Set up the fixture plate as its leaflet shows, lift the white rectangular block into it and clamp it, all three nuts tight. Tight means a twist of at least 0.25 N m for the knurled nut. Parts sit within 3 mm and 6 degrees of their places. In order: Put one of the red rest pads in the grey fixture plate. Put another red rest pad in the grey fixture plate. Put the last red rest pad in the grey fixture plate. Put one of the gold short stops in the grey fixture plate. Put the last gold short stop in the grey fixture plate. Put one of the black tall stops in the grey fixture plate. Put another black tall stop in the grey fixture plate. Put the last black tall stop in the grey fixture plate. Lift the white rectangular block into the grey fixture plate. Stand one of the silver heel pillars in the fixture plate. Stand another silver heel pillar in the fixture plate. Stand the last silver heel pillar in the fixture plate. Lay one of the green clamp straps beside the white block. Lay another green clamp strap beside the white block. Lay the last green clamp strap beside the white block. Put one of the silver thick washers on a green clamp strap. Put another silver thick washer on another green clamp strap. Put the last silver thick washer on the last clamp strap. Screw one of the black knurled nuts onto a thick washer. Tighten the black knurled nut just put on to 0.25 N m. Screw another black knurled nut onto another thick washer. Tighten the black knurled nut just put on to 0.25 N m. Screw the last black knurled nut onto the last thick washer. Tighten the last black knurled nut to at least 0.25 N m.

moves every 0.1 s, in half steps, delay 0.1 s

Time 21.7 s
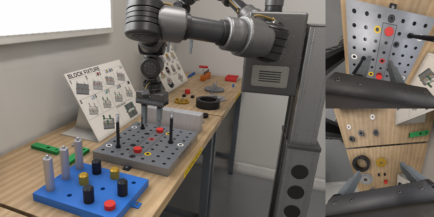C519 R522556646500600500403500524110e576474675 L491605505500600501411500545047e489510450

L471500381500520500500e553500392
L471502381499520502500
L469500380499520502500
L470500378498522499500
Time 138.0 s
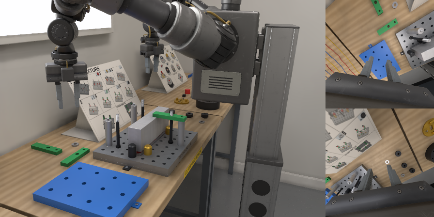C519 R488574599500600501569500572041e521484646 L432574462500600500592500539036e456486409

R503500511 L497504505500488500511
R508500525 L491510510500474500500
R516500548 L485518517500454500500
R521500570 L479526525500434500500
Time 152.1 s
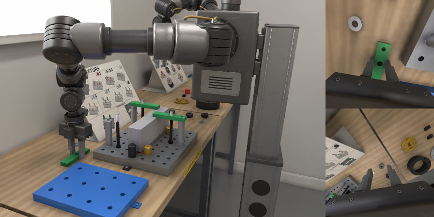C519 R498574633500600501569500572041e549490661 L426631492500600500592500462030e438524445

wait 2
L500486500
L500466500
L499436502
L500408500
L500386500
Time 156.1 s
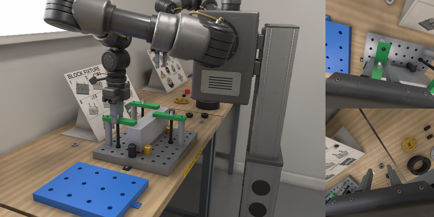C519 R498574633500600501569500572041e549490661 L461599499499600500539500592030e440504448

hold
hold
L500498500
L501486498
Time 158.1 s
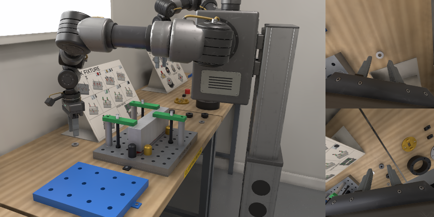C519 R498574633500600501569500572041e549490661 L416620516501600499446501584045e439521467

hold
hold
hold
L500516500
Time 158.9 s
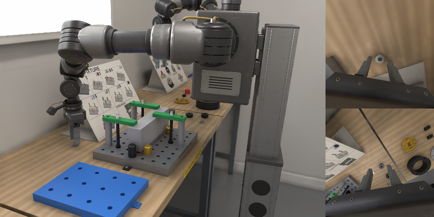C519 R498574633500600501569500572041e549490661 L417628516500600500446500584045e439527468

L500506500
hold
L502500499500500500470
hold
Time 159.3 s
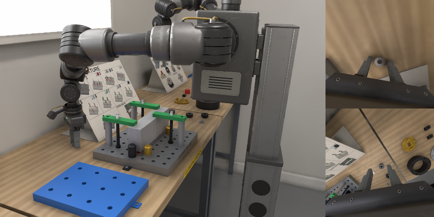C519 R498574633500600501569500572041e549490661 L417631516500600500446500584045e440530469

hold
hold
hold
hold
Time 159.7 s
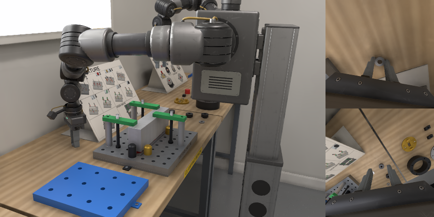C519 R498574633500600501569500572041e549490661 L417631516500600500446500584027e440530469

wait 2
L500486500
L500468500
L498440499
L500414500
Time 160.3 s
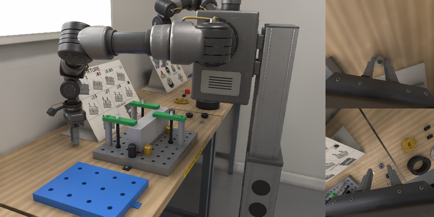C519 R498574633500600501569500572041e549490661 L417627516500600500446500584027e439527468

L500392500
L502382499
L509374496
L523378492e512412476
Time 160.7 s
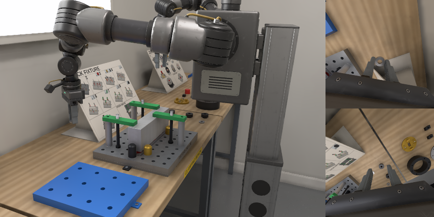C519 R498574633500600500569500572041e549490661 L417603516499600500446500584027e439513464

L548394482e519404468
L576416470e519418453
L599448462e512448445
L611474457e515454452
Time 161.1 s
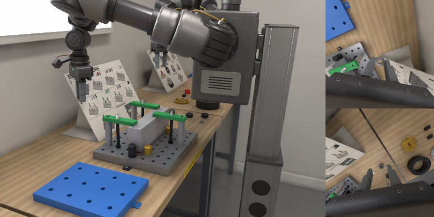C519 R498574633500600500569500572041e549490661 L429583512499600500446499584027e442494456

L616492454e515462458
L615502456e509480467
L601518462e500500484
L580532469
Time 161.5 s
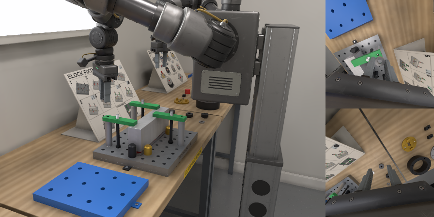C519 R498574633500600500569500572041e549490661 L453581502498600500446499584027e445487447

L548536482
L519532492
L504520499
hold
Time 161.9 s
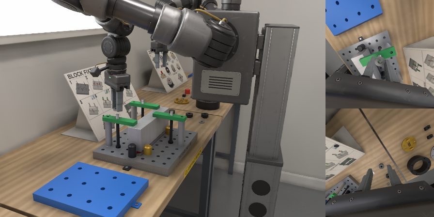C519 R498574633500600501569500572041e549490661 L462588498500600499446500584027e443491447

L502500501
hold
hold
hold
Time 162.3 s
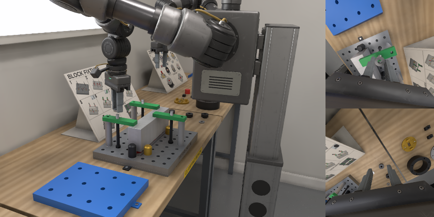C519 R498574633500600501569500572041e549490661 L462588499500600500446500584027e443492448

L498508499
L500516500
L500522500
L500524500
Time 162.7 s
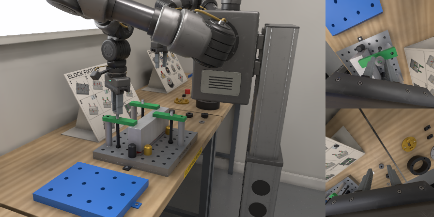C519 R498574633500600501569500572041e549490661 L462591499500600500446500584027e443493448

L501524498
L501520498
L500510500
hold
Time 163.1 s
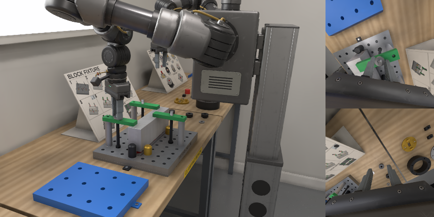C519 R498574633500600501569500572041e549490661 L462595499500600500446500584027e441497449

hold
L500502500500500500514
L500502500500500500512
hold
hold
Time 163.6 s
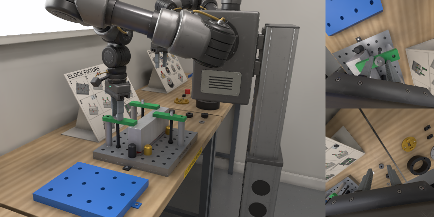C519 R498574633500600501569500572041e549490661 L462595499500600500446500584041e441498449

L501494498
L501482498
L495468488
L485456469
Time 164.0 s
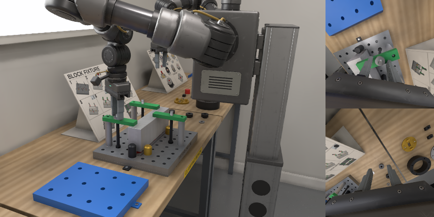C519 R498574633500600501569500572041e549490661 L462594499500600500446500584039e442496449

L477448446
L468442425e530458402
L464442418e538462396
L466450425e537474408
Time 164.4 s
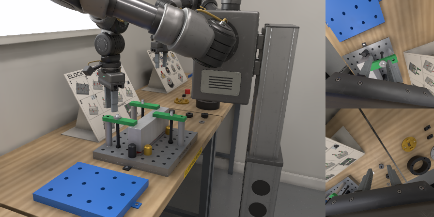C519 R498574633500600500569500572041e550490661 L457583488499600500446500584039e446489434

L475464444
L484476465
L490486483
L495494495
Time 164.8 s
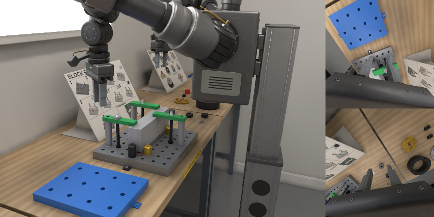C519 R498574632500600501569500572041e549490661 L452575475500600500446500584039e452485418

hold
hold
B499500498
B496500492
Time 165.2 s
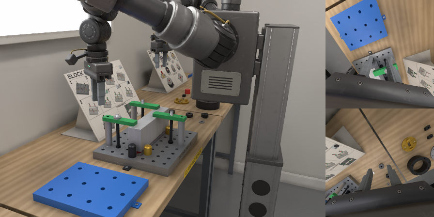C519 R498574633500600501570500572041e549490661 L451574475500600500446500584039e453485417

B493500482
B489500472
B484501464
R506500502 B480501456
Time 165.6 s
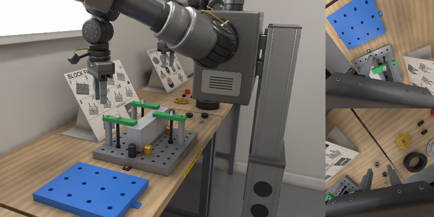C519 R510574636500600501574499567041e560490661 L452574481500600500452500588039e451485422

L504498501 B478501449
B475501442
R502498501 L500500500 B472502435
B470502430
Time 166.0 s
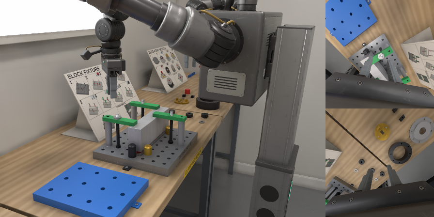C519 R541574640500600500584500554041e593490657 L459574497500600500467500594039e448485438

B468502427
B466502424
B466502422
B466503419
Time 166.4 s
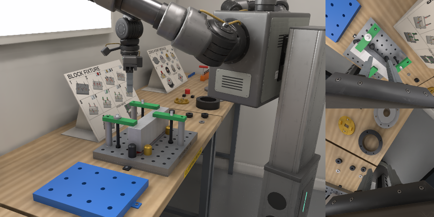C519 R586574637500600500594500534041e639490642 L473574516500600500489500599039e449485461

L500500500 B466503420
B466503423
B468502427
B469502429
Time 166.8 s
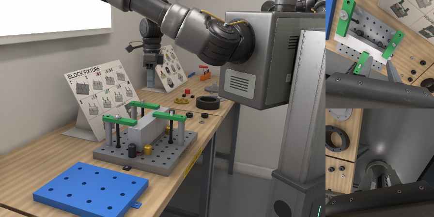C519 R631574623500600500600500510041e684490614 L492574534499600500514500599039e455485486

B470502431
L497500497 B473502436
B476502444
B479502451
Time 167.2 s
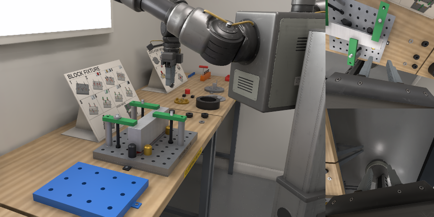C519 R665574602500600500599500489041e716490583 L511574543499600500533500594039e465485505

R496500501 B482501460
B486501469
B489501475
L496502499 B494501484
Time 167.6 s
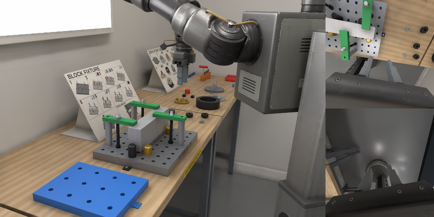C519 R681574588500600501598500478041e731490561 L522574547499600500544500590039e473485515

R497500503
R497500503 B500501502
B500501510
R498500499 B500501520
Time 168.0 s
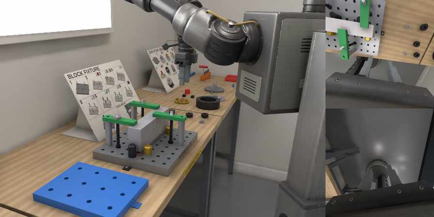C519 R683574587500600500597500477041e734490556 L523574547499600500545500589039e474485516

B500501529
B500501537
L497500497 B500501544
R496500501 B500501552
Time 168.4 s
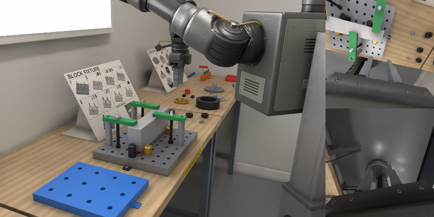C519 R670574593500600500599500486041e726490566 L515574538499600500536500593039e470485505

R496500501 B500501557
B500501563
B500501568
B499501573
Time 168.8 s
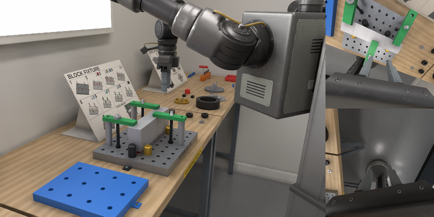C519 R645574602500600500600500505041e706490585 L502574519499600500519500598039e465485480

B499501577
R498498499 B499501579
L499500498 B500501581
B499501582
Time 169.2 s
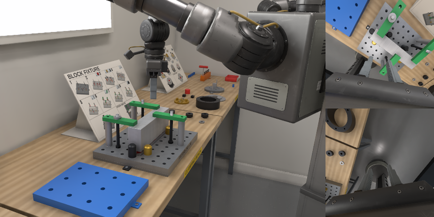C519 R611574606500600500596500528041e675490604 L492574492500600500495500600039e465485446

B499501580
R502500499 B499501581
L502498499 B499501578
B499501576
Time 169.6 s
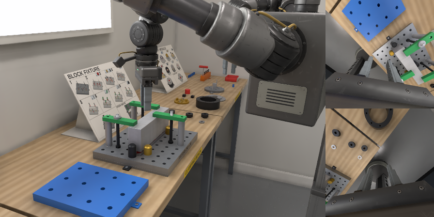C519 R576574602500600500586500551041e638490615 L489574462500600500471500596039e473485410

B499501573
L500500500 B499501566
B499501563
B499501556
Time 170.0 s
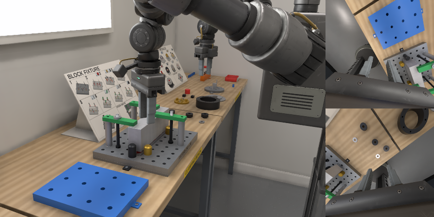C519 R547574591500600501573500568041e603490618 L492574436500600500451500587039e488485381

R502500501 B499501548
B499501542
L499500502 B499501534
R501500502 B499502526
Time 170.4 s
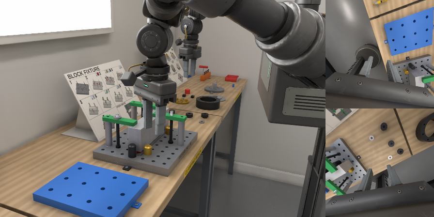C519 R529574581500600501563500578041e580490615 L497574419500600500439500579039e502485364

B500502518
R503500503 L501498502 B500502510
hold
hold
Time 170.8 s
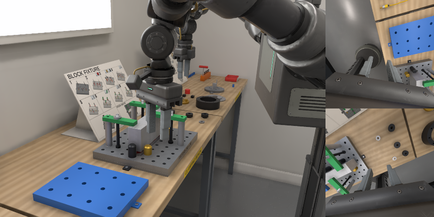C519 R524574577500600501559499581041e571490613 L499574414500600500435500576039e509485357

L501500502
hold
hold
hold
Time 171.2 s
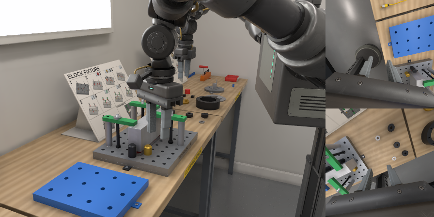C519 R524574578500600501559500581041e571490613 L499574415500600500435500576039e508485358

R497512503500500500504 B500500500
R491528510
R483552516500498500500
R473576524
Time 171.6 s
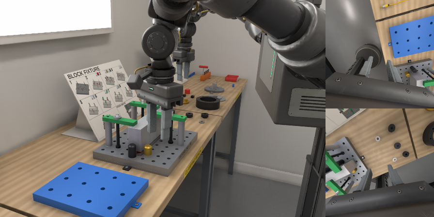C519 R523578579500600500559500581045e570492613 L499574414500600500435500576039e509485358

R465596530500498500500
R460606533500496500500
R460612535e465572501
R462610534501496502500e472582503
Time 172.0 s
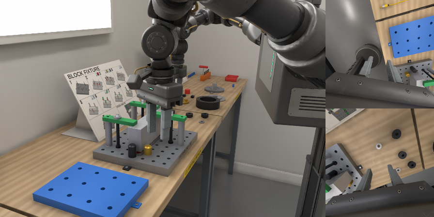C519 R515599585501600500557499582045e563502614 L499574415500600500435500576039e509485358

R467602531e472572497
R470586527499498502500e477562494
R478560519499498502500e485548494
R487538511e491530496
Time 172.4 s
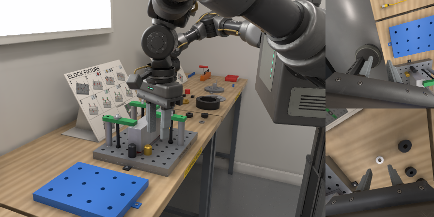C519 R509620592501600500556499583045e557518613 L499574415500600500435500576039e508485358

R493514504e498512499
hold
R500500500
hold
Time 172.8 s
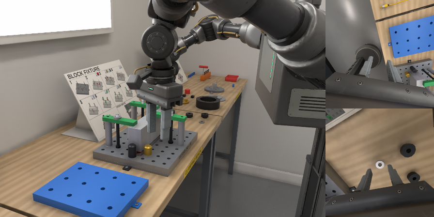C519 R507623593500600500555500583045e556522612 L499574415500600500435500576039e509485358

R500502500
R500516500
R501530502
R501538502
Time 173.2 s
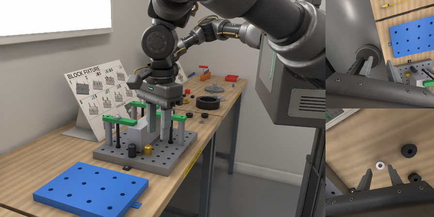C519 R507625593500600500555500583045e555522612 L499574415500600500435500576039e509485358

R499536502
R502522501
hold
hold
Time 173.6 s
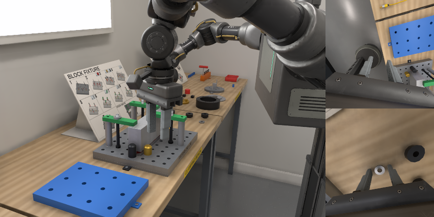C519 R507631593500600500555500583045e554526611 L499574415500600500435500576039e509485358

R500500500500500500470
R500500500
hold
hold
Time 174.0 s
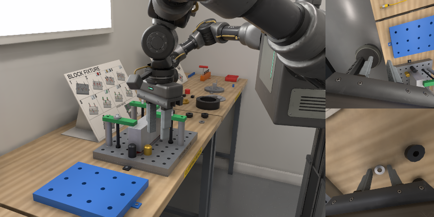C519 R507631593500600500555500583035e554527611 L499574415500600500435500576039e509485358

hold
hold
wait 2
R500484500
R500464500
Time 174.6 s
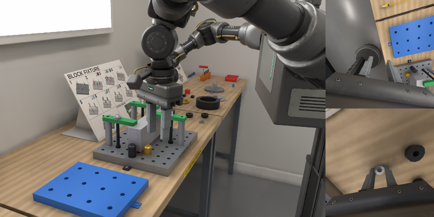C519 R507631593500600500555500583027e554526611 L499574415500600500435500576039e509485358

R501434498
R500406500
R500382500e521438508
R499372496e518430503
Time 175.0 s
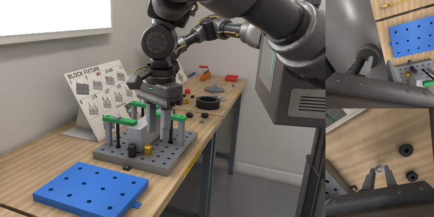C519 R507618593499600500555500583027e557520613 L499574415500600500435500576039e509485358

R492372483e508426494
R481378468e491420479
R466398439e462416457
R453426411e439428441
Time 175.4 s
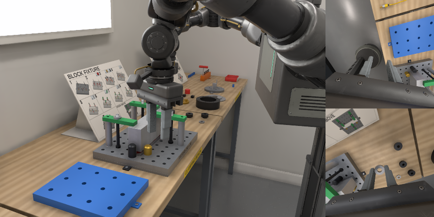C519 R506591590499600500555500583027e559504612 L499574415500600499435500576039e508485358

R443460394e425454433
R437484386500500500500e418478427
R437496384e417490422
R439502385e419498417
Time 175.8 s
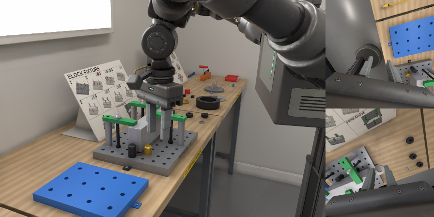C519 R494581569500600501555499583027e544493598 L499574414500600500435500576039e508485358

R446514399e430506422
R454528414
R472534449
R490532483
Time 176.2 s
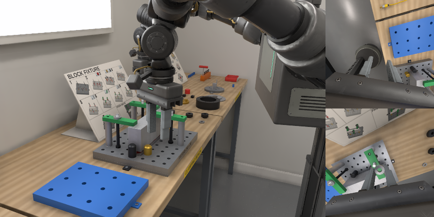C519 R482584547500600501555499583027e528494581 L499574414500600500435500576039e508485358

R500520500
hold
R502500501
hold
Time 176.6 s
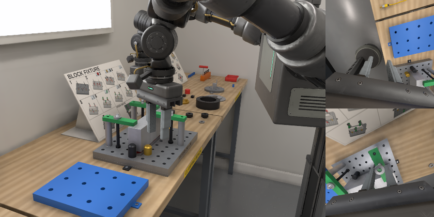C519 R481588544500600500555500583027e526497579 L499574415500600499435500576039e508485358

hold
hold
R499508502
R499516502
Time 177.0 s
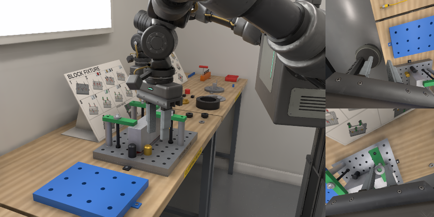C519 R481588544500600501555500583027e526497579 L499574414500600500435500576039e508485358

R500522500
R500524500
R500524500
R500520500
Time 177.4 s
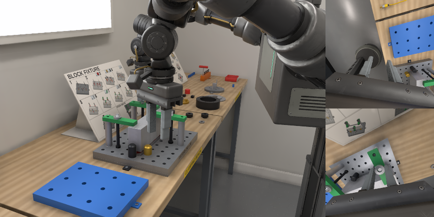C519 R481593544500600501555500583027e525500579 L499574415500600500435500576039e508485358

hold
R500502500
hold
hold
R500500500500500500515
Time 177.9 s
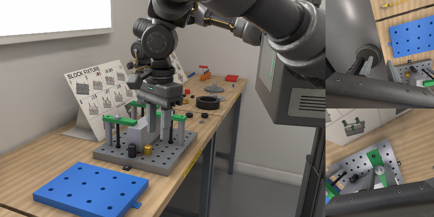C519 R481595544500600500555500583027e525502579 L499574415500600500435500576039e508485358

R500500500500500500512
hold
hold
R500492500
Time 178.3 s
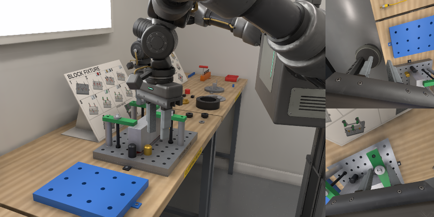C519 R481595544500600501555500583039e525502579 L499574415500600500435500576039e508485358

R500480500
R509460504
R524438512
R550442530500500500506
